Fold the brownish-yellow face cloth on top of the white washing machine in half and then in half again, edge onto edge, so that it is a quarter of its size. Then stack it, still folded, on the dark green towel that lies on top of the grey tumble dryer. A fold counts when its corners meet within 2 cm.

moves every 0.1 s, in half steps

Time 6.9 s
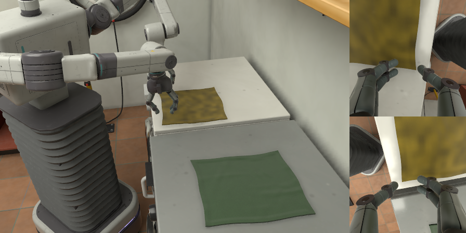C535 R483663497508600504600491505040t500471645i512528646m488528646e411585431 L479663550508600501401508490040t500529645i512472647m488472647e458570635

R504502512500490500500 L494496512
hold
hold
hold
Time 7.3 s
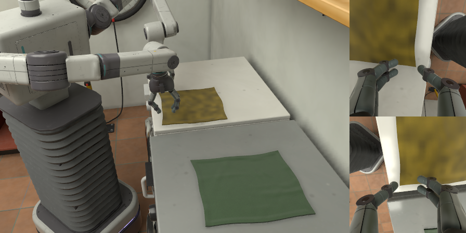C535 R484663498508600505599492510040t500471645i512528646m488528646e412586432 L479663551507600500401507490040t500529645i512472647m488472647e456568636

hold
R496496500
R494494498 L498498498
hold
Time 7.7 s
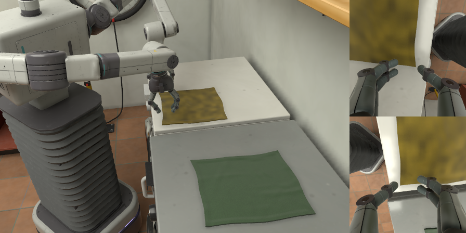C535 R484663498508600504599492510040t500471645i512528646m488528646e412586432 L479663551507600500401507490040t500529645i512472647m488472647e456568636

hold
hold
R494516500496500500500 L494518498
R492536500494500500500 L490536498
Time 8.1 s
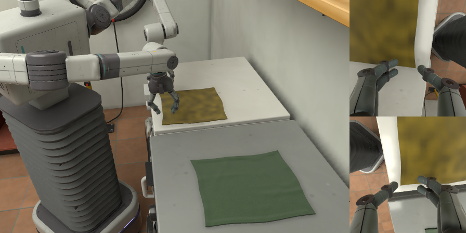C535 R483665498508600503599492510040t500471645i512528646m488528646e412586432 L478665551507600500401507490040t500529645i512472647m488472647e457569635

R494546500494500500500 L490546498
R496544498 L494542498
R496534498 L496534498
R496524500 L496524498
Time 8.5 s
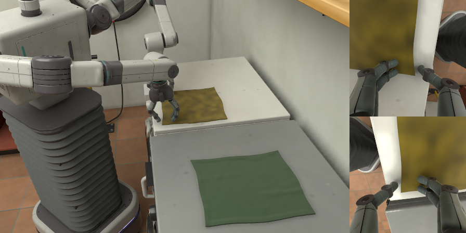C535 R483674498508600501599492510040t500471645i512528646m488528646e413590434 L478674551507600500401507490040t500529645i512472647m488472647e461574634

R496510500
L498506500
Rt500499501
Rt500498501 Lm500501500
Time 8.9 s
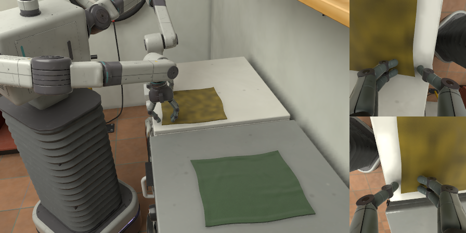C535 R483674498507600501599493510039t500472645i512528646m488528646e413591435 L477674550507600500401507491039t500528644i512472647m488471647e461575634

Rt500501501i500497500m500498500 Lt500500502i500503500m500504500
Rt500503501i500495500m500495500 Lt500497501i500505500m500506500
Rt500504501 Li500505500
Ri500495500m500495500 Lt500496501i500505500m500506500
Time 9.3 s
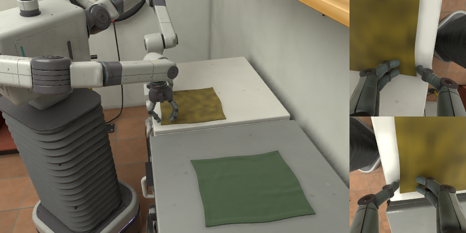C535 R482674498507600501599493510033t500474645i512524646m488524646e413591435 L477674550507600500401506491033t500526645i512476647m488476647e461575634

Rt500505500i500495500m500495500 Li500505500m500506500
Rt500505500i500495500m500495500 Lt500496500i500505500m500506500
Rt500505500i500495500m500495500 Lt500495500i500505500m500506500
Rt500505500i500495500m500495500 Li500505500m500506500
